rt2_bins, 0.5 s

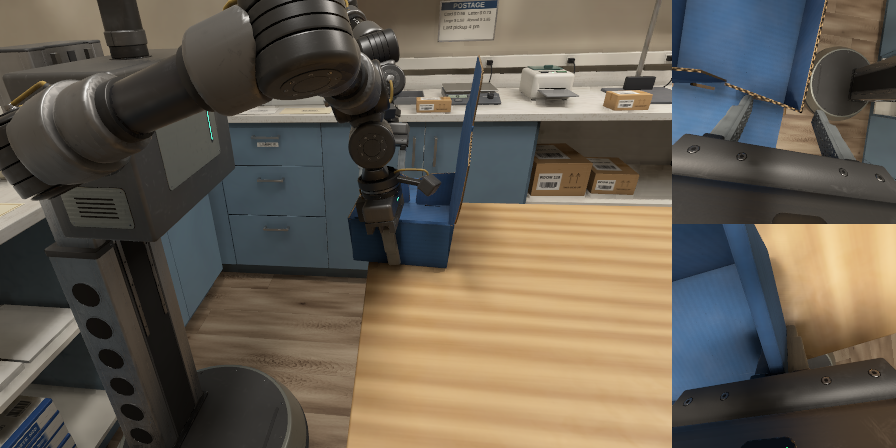R 517 -76 18, 20 -2 -98, -10 -99 0, 9. L 473 183 63, -4 -42 -91, -100 9 0, 75. Base. Camera 533 -710 413, -16 87 -46, 99 16 -4

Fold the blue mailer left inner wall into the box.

0 128 128 128 128 128 128 239 123 93 126 128 128 128 109 128 128 128
